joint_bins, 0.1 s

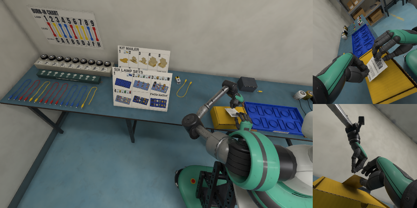R joints 14 25 -74 102 -96 -77 112, 409 -2 933, 96 6 -29, 29 -9 95, 14, tips 15 32 124, 21 61 125, 4 62 126, -13 62 122, -28 64 109. L joints 48 28 -46 94 74 -78 -39, 473 27 947, 0 0 -100, -11 99 0, 0, tips 14 -46 123, 21 -51 126, 5 -49 125, -12 -51 122, -28 -53 109. Torso joints 317. Base. Camera -142 527 1746, 58 2 -82, 10 -99 5

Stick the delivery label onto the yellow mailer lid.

127 128 128 129 130 129 128 39 128 128 128 128 128 128 128 128 128 128 128 128 128 128 128 128 125 126 127 126 129 129 0 128 128 128 128 128 128 128 128 128 128 128 128 128 128 128 128 128 128 128
